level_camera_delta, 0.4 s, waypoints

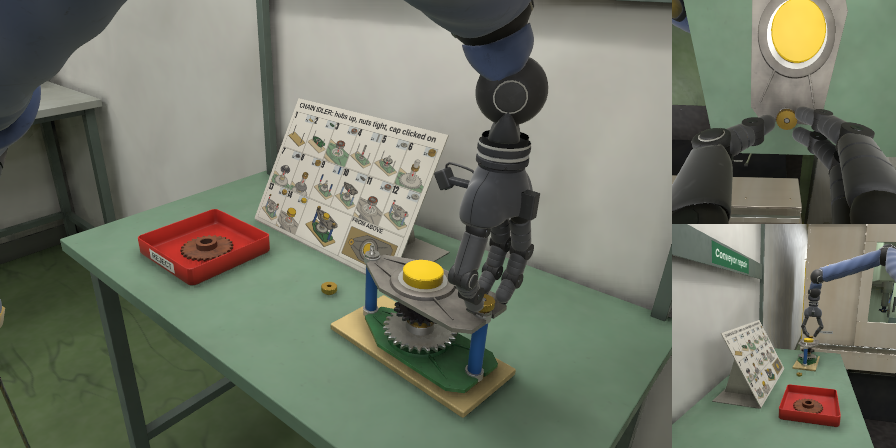R 194 398 614, 0 100 0, 71 0 71, 24, tips 0 -23 176, 15 24 178, -15 23 178. Base. Camera 562, 0 44 90, 100 0 0

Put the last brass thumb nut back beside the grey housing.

R483437520500485500520t500490500i500509500m500510500 B500500500
